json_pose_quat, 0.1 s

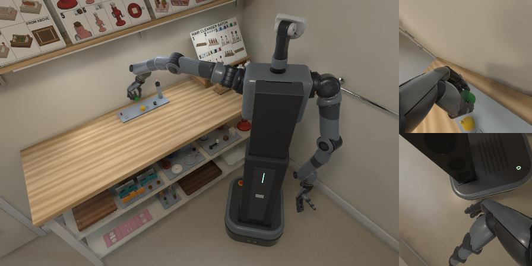R -119 -298 467, -80 -39 -46, 23 52 -82, 96, tips 17 -13 122, 29 106 123, 6 107 125, -18 107 121. L 263 884 950, 0 0 -100, 38 -92 0, 24, tips 17 -26 123, 25 -66 124, 6 -66 124, -13 -41 57. Base. Camera -935 98 1896, 68 20 -70, 21 -97 -8
{"right": {"position": [-0.119, -0.298, 0.467], "rotation": [0.353, -0.309, -0.798, 0.379], "gripper": 0.096, "thumb": [0.017, -0.013, 0.122], "index": [0.029, 0.106, 0.123], "middle": [0.006, 0.107, 0.125], "ring": [-0.018, 0.107, 0.121]}, "left": {"position": [0.263, 0.884, 0.950], "rotation": [0.000, 0.981, 0.195, -0.002], "gripper": 0.024, "thumb": [0.017, -0.026, 0.123], "index": [0.025, -0.066, 0.124], "middle": [0.006, -0.066, 0.124], "ring": [-0.013, -0.041, 0.057]}, "base": [0.000, 0.000, 0.000]}

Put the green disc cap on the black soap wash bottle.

{"right": {"position": [-0.119, -0.299, 0.467]}, "left": {"position": [0.263, 0.883, 0.950], "gripper": 0.009, "thumb": [0.018, -0.034, 0.121], "index": [0.025, -0.062, 0.123], "middle": [0.006, -0.062, 0.123], "ring": [-0.013, -0.042, 0.058]}}
